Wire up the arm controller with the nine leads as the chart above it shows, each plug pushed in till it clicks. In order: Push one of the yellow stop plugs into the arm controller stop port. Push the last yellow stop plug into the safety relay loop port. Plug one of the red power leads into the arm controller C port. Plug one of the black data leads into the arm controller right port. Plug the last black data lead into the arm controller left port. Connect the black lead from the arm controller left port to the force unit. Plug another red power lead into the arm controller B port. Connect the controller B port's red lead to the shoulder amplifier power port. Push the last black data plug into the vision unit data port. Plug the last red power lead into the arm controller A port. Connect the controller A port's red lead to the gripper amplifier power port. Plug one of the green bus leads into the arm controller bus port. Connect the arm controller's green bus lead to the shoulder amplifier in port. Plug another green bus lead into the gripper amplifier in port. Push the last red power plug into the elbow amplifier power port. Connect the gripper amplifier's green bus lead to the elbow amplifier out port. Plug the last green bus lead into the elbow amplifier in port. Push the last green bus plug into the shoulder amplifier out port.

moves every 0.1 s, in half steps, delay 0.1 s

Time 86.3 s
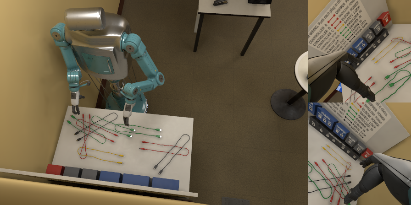C567 R361858397500600500478500402096t515488623i521606624m504606625e341863462 L443861377500600500522500598096t515512623i521394624m504394625e488857442

hold
B501505506
B502518520
B503533537
B503544549
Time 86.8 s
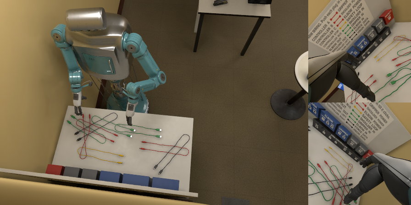C567 R372858393501600500484500401096t515488623i521606624m504606625e350863457 L455860378501600500516500599096t515512623i521394624m504394625e498857445

B504548552
B504544547
B503531534
B501514517
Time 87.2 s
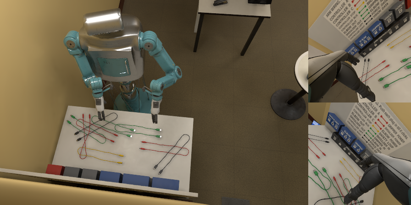C567 R407858385499600500498500400096t515488623i521606624m504606625e374863445 L491861382499600500502500600096t515512623i521394624m504394625e522857454

B502509512
B506518523
B510533539
B513544551
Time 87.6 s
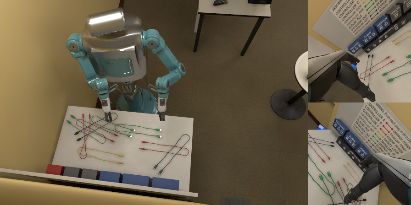C567 R420858382501600500505500400096t515488623i521606624m504606625e385863440 L504860385501600500495500600096t515512623i521394624m504394625e532857459

B514547553
B512540546
B508526531
B503511514
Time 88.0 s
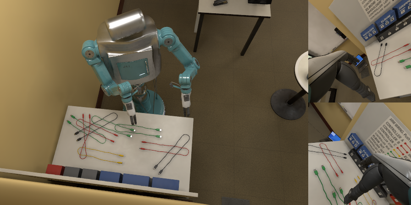C567 R455858378499600500519500402096t515488623i521606624m504606625e409863430 L538861393499600500481500598096t515512623i521394624m504394625e552857470

B505510512
B512521527
B519534544
B523542552
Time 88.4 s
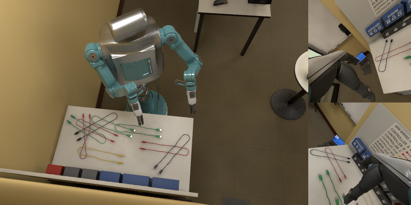C567 R470858376500600500527500404096t515488623i521606624m504606625e423863424 L552860397501600500473500596096t515512623i521394624m504394625e562857475

B523542551
B518534541
B510519524
hold
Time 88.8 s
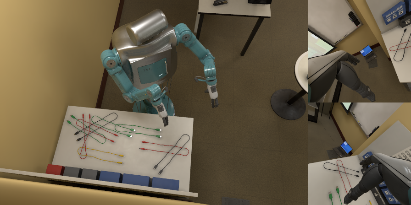C567 R502858375499600500538500408096t515488623i521606624m504606625e446863417 L580861406499600500462500592096t515512623i521394624m504394625e578857485

hold
hold
hold
hold
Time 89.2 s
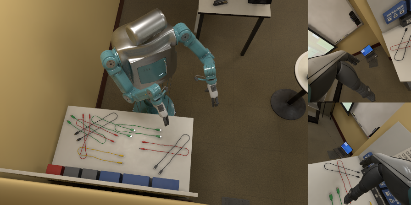C567 R499858375500600500538500408096t515488623i521606624m504606625e446863417 L578861406500600500462500592096t515512623i521394624m504394625e578857485

hold
hold
hold
hold
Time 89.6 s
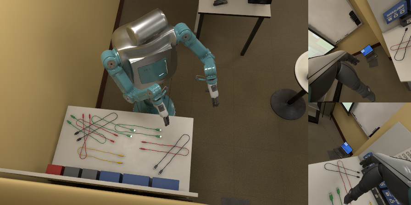C567 R500858375500600500538500408096t515488623i521606624m504606625e446863417 L578861406500600500462500592096t515512623i521394624m504394625e578857485

hold
hold
Ri498500500m500488501
Ri496500500m500457488
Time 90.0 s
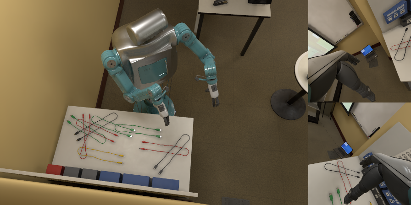C567 R500858375500600500538500408096t515488623i521606624m504604626e446863417 L578861406500600500462500592096t515512623i521394624m504394625e578857485

Ri495500500m501441464
Ri496500500m502454454
Rm502478464
hold
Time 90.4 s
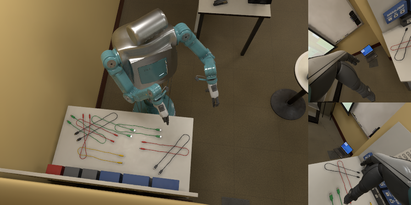C567 R500858375500600500538500408072t515488623i516605624m506545583e446863417 L578861406500600500462500592096t515512623i521394624m504394625e578857485

Rm500498493
Rm500499495
R490504492501500496500t500505501i500490501m500500496e485504495 L499500496499498504500
R469510479505502485500t500510501i500485501e452510486 L497498484494492511500
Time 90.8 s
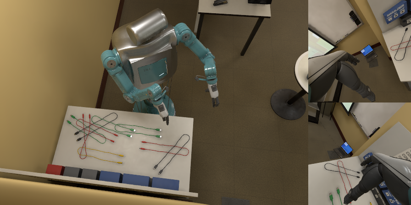C567 R499858375501600500538500408070t515489623i516603624m506543575e445863416 L578861406499600500461500592096t515512623i521394624m504394625e578857484

R445520463510504476500t500511501i500484497e413516482 L493496470492484518500
R421530446513504468500t500511500i500487489e379516483 L492496460487478525500
R405536437513506466500t500511495i500487483e357510492 L492496455484474530500
R400536435513506468500t500512487i501490486e371506514 L492496455479472531500
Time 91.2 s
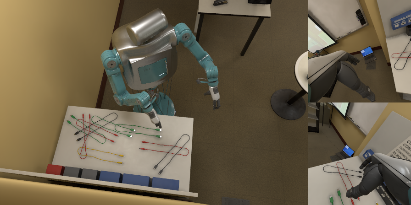C567 R485864364521597508535500406044t515503624i516582615m506544574e421866413 L576860398482598489448500585096t515512623i521394624m504394625e572860479

R400536435511506468500t500512483i501490492e401504530 L493496458477472532500
R400538433510506470500t500509486i501490498 L492500460475472532500
R400538433507508473500t501511493i501495500 L493500458473470529500
R400538433506508477500t501511497i500495500 L491498457472470527500
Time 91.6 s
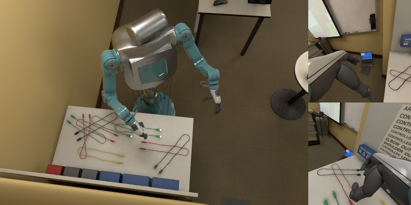C567 R464872350543589514531500405025t516517607i517570608m506544574e403867419 L574859387465587466431500572096t515512623i521394624m504394625e563865475

R400540433504508480500t501507500i500498500 L489498458470472526500e448520499
R400540433506508483500t500503499i501492498m500500498 L489500458470472526500e465516511
R402540433505508485500t500499500i500498500m500500501 L491500459472472522500e478512516
R404538434502508488500t500501500m500500501 L489500463473474518500e478510514
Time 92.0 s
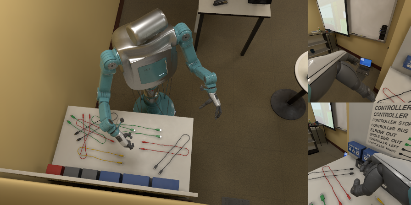C567 R443880336556582515526501403015t517524606i518565607m506544573e395864418 L571858377460570442417500556096t515512623i521394624m504394625e555868476

R404538434501508492500t501502500m500500501 L488500466477480513500e478508509
R402536433501508496500t501506498i501494498m500500498 L490500473482486511500e482506504
R408534435500508500500t500501500i500501500m500500499 L494500481487490506500e487504502
R418532443499506504500t500501500m500500501
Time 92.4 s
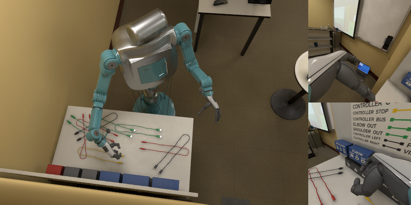C567 R423887321560579513521500402011t517527605i518563607m506543573e391858409 L570857371462558428411500546096t515512623i521394624m504394625e551869477

R433528454497506508500m500500501
R448520466498504512500
R468514477499502510500
R485506489
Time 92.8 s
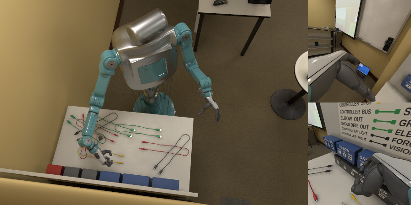C567 R411892313556582510518500402013t517527606i517567607m506543574e390852402 L570857371463558427411500546096t515512623i521394624m504394625e551870477

hold
R500500500499502502500
hold
hold
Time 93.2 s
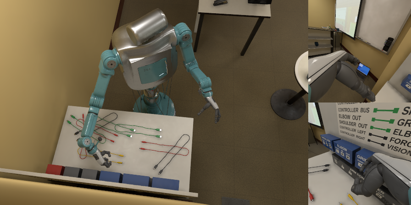C567 R411892313555583510518500402013t517527606i517567607m506543574e390852402 L570857371462558427411500546096t515512623i521394624m504394625e551870477

R500502500 L500502500
R500510500e503512499 L501512498e489514496
R502524501e501526498 L500524500e482528492
R502538501e498538499 L500536500e482540492
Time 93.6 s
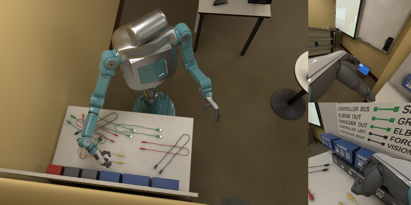C567 R411895313555583510518500402013t517527606i517567607m506543574e390854402 L570860371462558427411500546096t515512623i521394624m504394625e549872477

R500548500e498542499 L501546498e482546496
R500552500e501544498 L501554498e482548498
R500548500e501542498 L500548500e486546497
R500542500e498542499 L500542500e489544496
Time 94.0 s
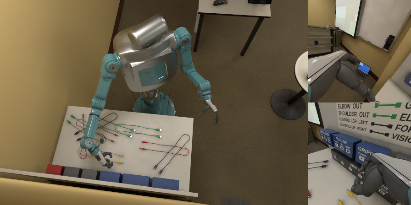C567 R411905313555583510518500402013t517527606i517567607m506543574e390863402 L570871371462558427411500546096t515512623i521394624m504394625e545882476

R500540500e498542499 L500540500e491544495
R500542500e498542499 L500542500e493544496
R498542499e498542499 L500542500e492544497
R498540499e498542499 L500538500e493542496
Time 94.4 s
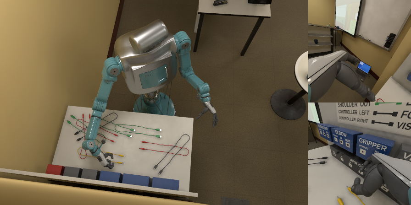C567 R411914313555583510518500402013t517527606i517567607m506543574e390873402 L570880371462558427411500546096t515512623i521394624m504394625e543891475

R500538500e498542499 L500538500e494542494
R500540500e498542499 L500540500e491542495
R500540500e498542499 L500540500e491542495
R500538500e496542499 L500538500e494542494
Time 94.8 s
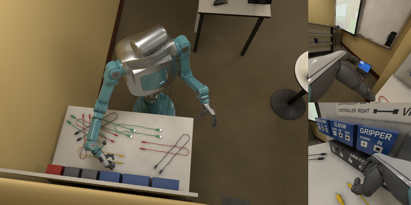C567 R411923313555583510518500402013t517527606i517567607m506543574e389882402 L570888371462558427411500546096t515512623i521394624m504394625e542900474

R500538500e496542499 L500538500e492544493
R500536500e496542501 L500538500e490544492
R500530500e494542500 L500530500e493542489
R500518500e494530500 L500516500e494530487
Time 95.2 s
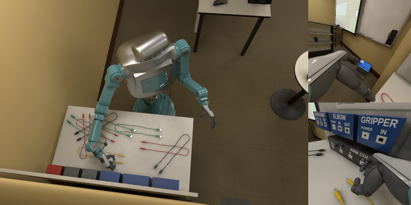C567 R411930313555583510518500402013t517527606i517567607m506543574e388891402 L570896371463558427411500546096t515512623i521394624m504394625e540909472

Le492512491
hold
hold
hold
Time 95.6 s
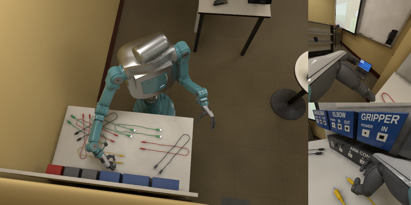C567 R411931313555583510517500402013t517527606i517567607m506543574e388892402 L570896371463558427411500546096t515512623i521394624m504394625e539911471

hold
R512516502
R524532504500498500500
R530542506
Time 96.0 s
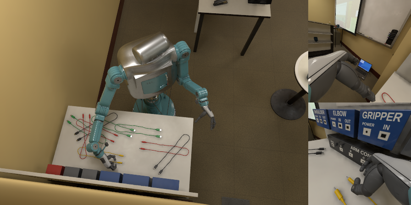C567 R413934313555583510518500402013t517527606i517567607m506543574e389893402 L570896371463558427411500546096t515512623i521394624m504394625e539911471

R524542504
R516540503
R508534501
R504528501
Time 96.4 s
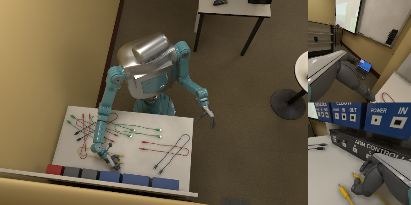C567 R417942314555583510518500402013t517527606i517567607m506543574e393895402 L570896371463558427411500546096t515512623i521394624m504394625e539911471

R502520501
R500512500
hold
hold
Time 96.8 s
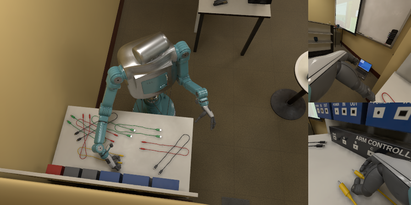C567 R417945314555583510518500402013t517527606i517567607m506543574e394896402 L570896371463558427411500546096t515512623i521394624m504394625e539911471

hold
hold
Rt500505500i500495500
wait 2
Ri501495500
Ri501495500
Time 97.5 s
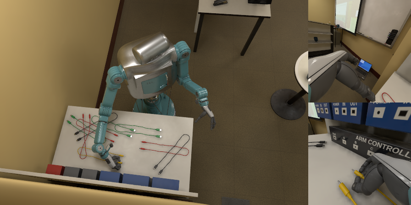C567 R417945314555583510518500402006t518532606i518562608m506543574e394896402 L570896371463558427411500546096t515512623i521394624m504394625e539911471

Rt500501500
Rt500502500i500495500
Rt500503500i500495500
Rt500502499i500497499
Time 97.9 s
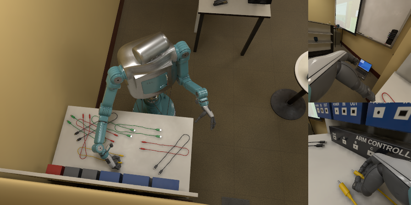C567 R417945314555583510518500402002t518533606i518558608m506543574e394896402 L570896371463558427411500546096t515512623i521394624m504394625e539911471

Rt501509495i502491494m500500498
Rt502516490i503486489m500500497
R500502500t502513493i503488492m500500497
R500488500t501510497i502490495m500500497
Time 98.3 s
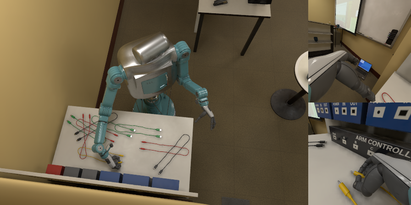C567 R417945314555583510518500402000t518535605i519557607m506543571e394896402 L570896371462558427411500546096t515512623i521394624m504394625e539911471

R500464500500502500500t501507498i501492496m500500497
R486442504500514500500m500500497
R466432512500532500500m500500497
R447432520500544500500t502508496i502491495m500500497
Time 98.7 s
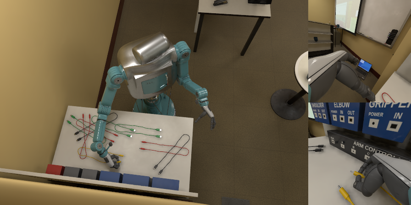C567 R414935315555583504507500400000t517535605i519556608m506543568e389897408 L570897371462558427411500546096t515512623i521394624m504394625e539911471

R435442525499548502500t502510495i502489494m500500497
R428456526501550503500t502512494i503487492m500500497
R426466526502552501500t502514493i503486491
R424476525500552500500t503516491i504484489m500501498e508518545
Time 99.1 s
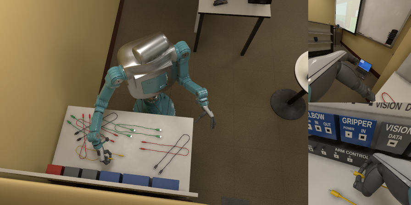C567 R399925319552584484470500405000t517535606i519556608m506544564e384899421 L570896371462558427411500546096t515512623i521394624m504394625e539911471

R423484523500552500500t503518490i504483488
R423492523502552501500
R425498521502550501500t503519489i504482487m500501499
R426506520501550503500
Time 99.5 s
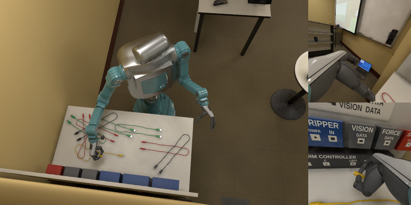C567 R382922323542584466437500423000t517536606i519556608m506545563e388903428 L570897371462558427411500546096t515512623i521394624m504394625e539911471

R425512517501552503500
R426518513502552501500
R427524509502552501500
R429530504502552501500
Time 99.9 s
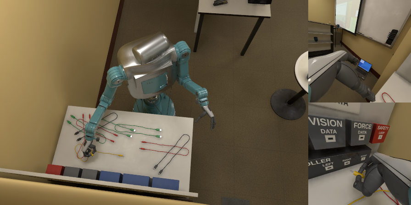C567 R365925326526585453412500452000t517536606i519556608m506545562e394906428 L570897371463558427411500546096t515512623i521394624m504394625e539911471

R429538497504552501500
R432544490504552501500
R434548478502550501500
R445548463502548501500
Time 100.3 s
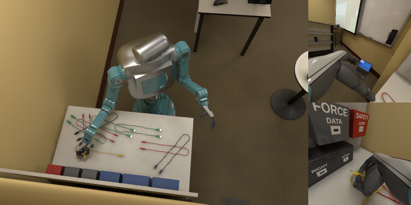C567 R349933324507585448401501488000t517536606i519556608m506545562e401906418 L570896371463558427411500546096t515512623i521394624m504394625e539911471

R460540449502544501500
R477526444501532503500
R489514450501516503500
R496506463502506501500
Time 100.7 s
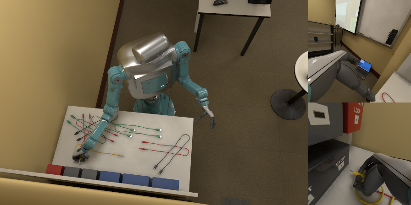C567 R342939314494586449401500511000t517536606i519556608m506545562e403899401 L570897371463558427411500546096t515512623i521394624m504394625e539911471

Rt503517490i504483488
Rt503513493i503486491m500500499
Rt502509496i502490494
Rt502508497
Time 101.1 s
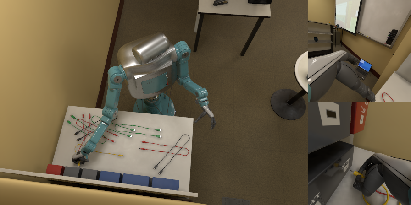C567 R341940312494586449401500512000t518536606i519556608m506545562e402897399 L570896371462558427411500546096t515512623i521394624m504394625e539911471

hold
R501500498500502500500m500500501
R500498494498506499500
R498496487498508499500
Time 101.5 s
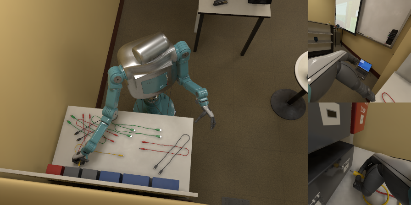C567 R341939311493586449401500514000t518535606i519556608m506545562e403896398 L570896371463558427411500546096t515512623i521394624m504394625e539911471

R497498482
R497500484
R497500491
R497500495
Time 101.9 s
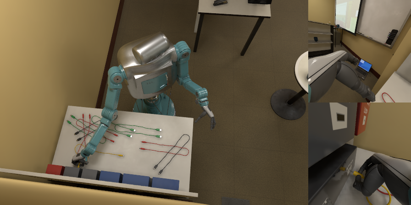C567 R341939308492586449401500517000t518535606i519556608m506545562e402893394 L570896371463558427411500546096t515512623i521394624m504394625e539911471

R500498494
R500496494t502510495i502490494
R499494491t502512494i502488493
Rt503514493i503486491
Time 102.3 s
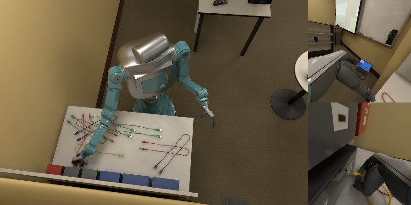C567 R341939308492586449401500517000t517535606i519556608m506545562e402893394 L570896371462558427411500546096t515512623i521394624m504394625e539911471

Rt503515492i503484490
Rt503517490i501482487
Rt504519489i503481486
hold
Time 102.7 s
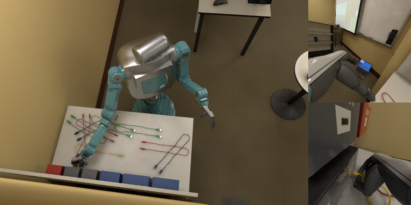C567 R341939307492586449401500516000t517536606i519556608m506545563e402892393 L570897371463558427411500546096t515512623i521394624m504394625e539911471

hold
hold
hold
hold
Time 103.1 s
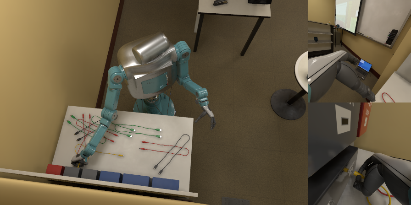C567 R341939307492586449401500516000t517536606i519556608m506545563e402892393 L570896371463558427411500546096t515512623i521394624m504394625e539911471

hold
R499496496
R500494494
R499492489
R501492485
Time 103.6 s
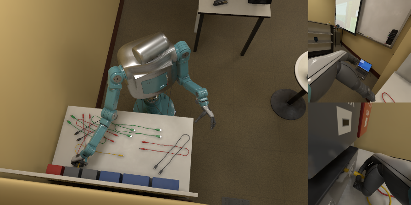C567 R341938307492586450401500517000t517536606i519556608m506545563e402892393 L570896371462558427411500546096t515512623i521394624m504394625e539911471

R501492484
R501492484
R502492482
R503492480
